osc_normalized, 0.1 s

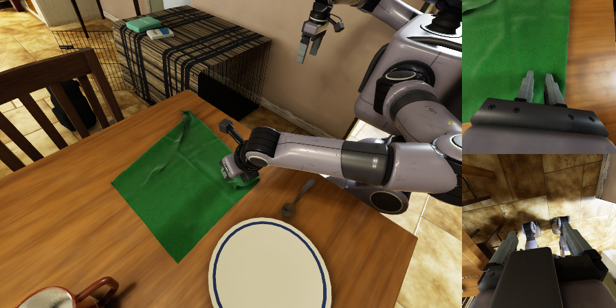R 403 18 889, 0 0 -100, 0 -100 0, 94. L 272 598 790, 45 -12 -89, -27 -96 -1, 24. Camera 40 888 1278, 42 -51 -75, -73 -68 6

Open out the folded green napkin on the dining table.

[0.000, 0.000, 0.000, 0.000, 0.000, 0.000, -1.00, 0.000, -0.005, -0.013, 0.000, 0.000, 0.000, 0.48]
